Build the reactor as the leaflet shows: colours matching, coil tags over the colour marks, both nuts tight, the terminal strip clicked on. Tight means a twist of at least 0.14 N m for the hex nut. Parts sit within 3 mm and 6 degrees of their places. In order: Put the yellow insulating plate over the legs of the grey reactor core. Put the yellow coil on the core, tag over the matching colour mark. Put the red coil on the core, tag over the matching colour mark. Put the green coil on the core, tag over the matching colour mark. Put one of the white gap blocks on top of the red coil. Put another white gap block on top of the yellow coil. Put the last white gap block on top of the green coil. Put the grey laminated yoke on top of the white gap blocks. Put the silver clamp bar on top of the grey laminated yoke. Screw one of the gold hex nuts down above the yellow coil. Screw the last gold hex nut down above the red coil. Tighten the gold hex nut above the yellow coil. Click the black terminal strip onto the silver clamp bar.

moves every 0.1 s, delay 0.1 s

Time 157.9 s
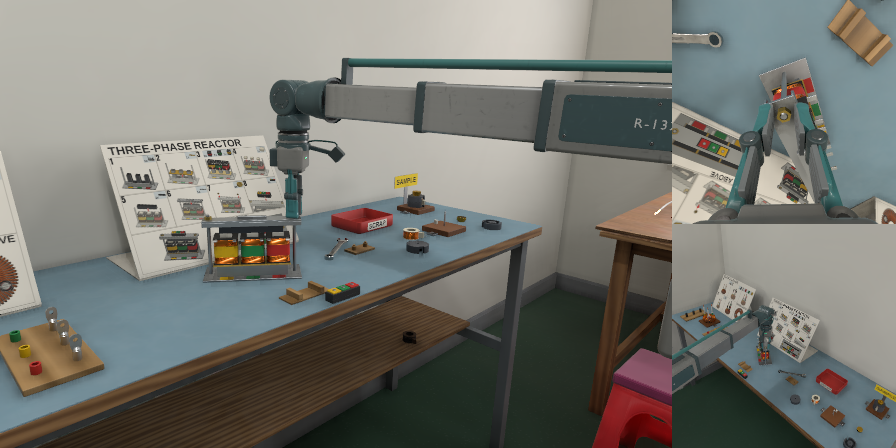C516 R480565502499600500504500400020e500509487

R500501500500428500500
R500501500500428500500
R500501500500428500500
R500500500500428500500
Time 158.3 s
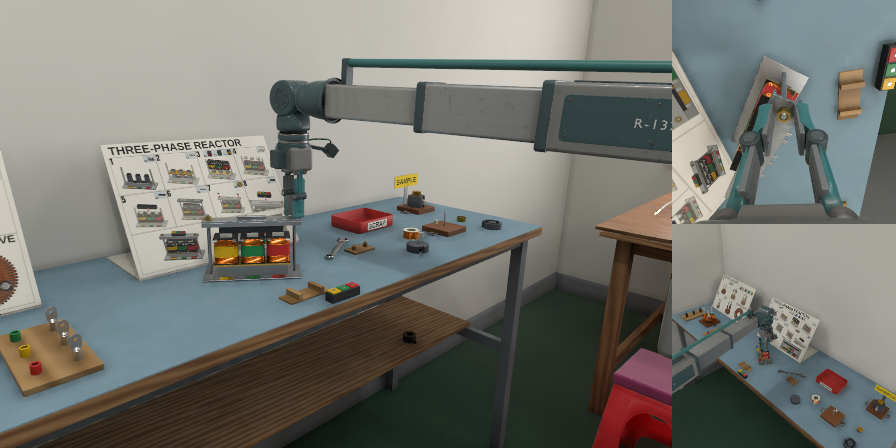C516 R480566502500600499574500433020e500509487

R500499500500428500500
R501499500500432500500
R501499500500451500500
R501500500500472500500
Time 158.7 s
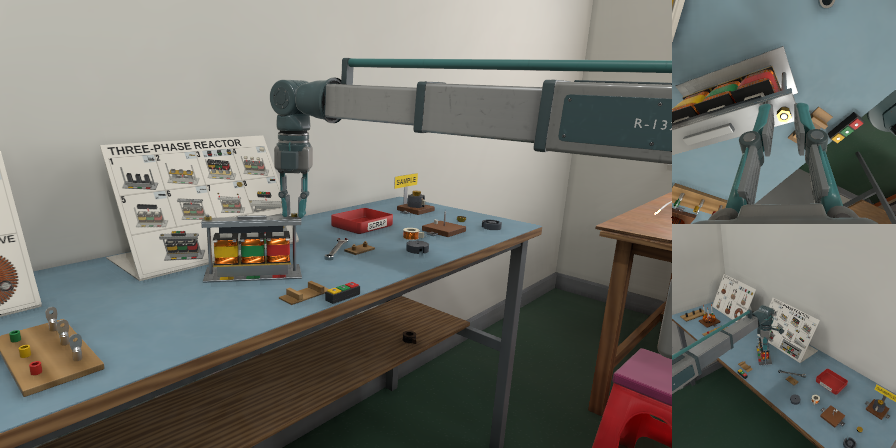C516 R480565502500600499600500501020e500509487

R500500500
hold
hold
R500500500500500500480
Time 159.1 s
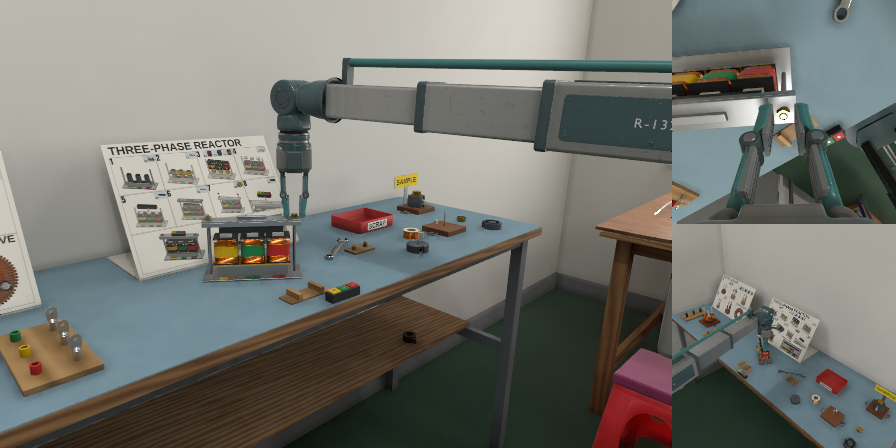C516 R480565502500600499599500511020e500509487

hold
hold
hold
hold
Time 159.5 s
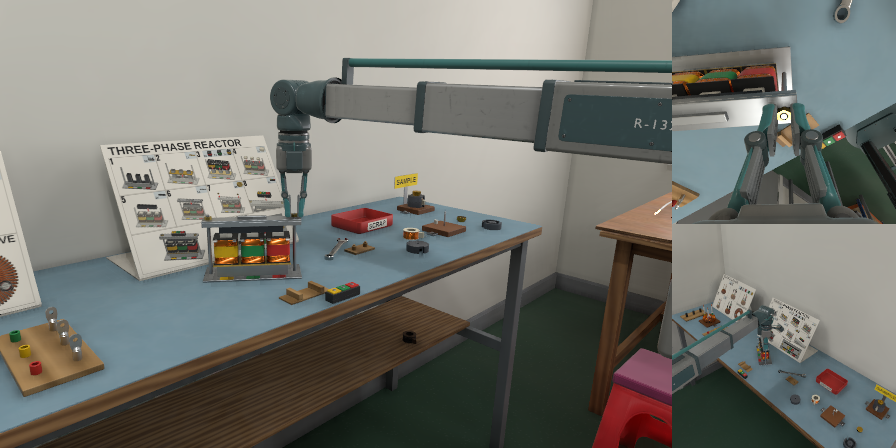C516 R480565502500600499599500511013e500509487

hold
hold
hold
R500500500500523500500
R500500500500545500500
